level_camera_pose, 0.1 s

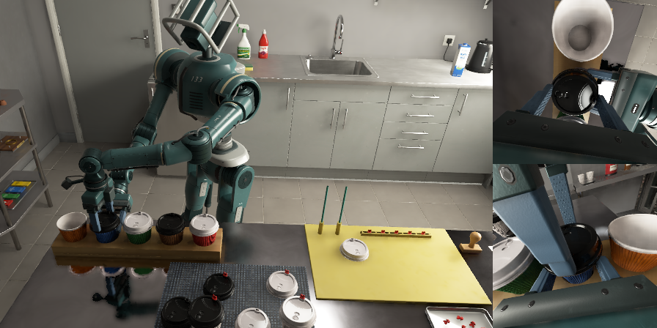R -426 831 949, -2 37 -93, -100 0 2, 63. L -428 782 943, -1 100 0, 14 1 99, 81. Base. Camera 898, 1 52 85, 100 -3 0
R393708487498537407400500502063 L393696486499600500514501599081 B500500500

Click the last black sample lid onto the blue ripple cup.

R393708487498537407400500502077 L393700485500600500513500599073
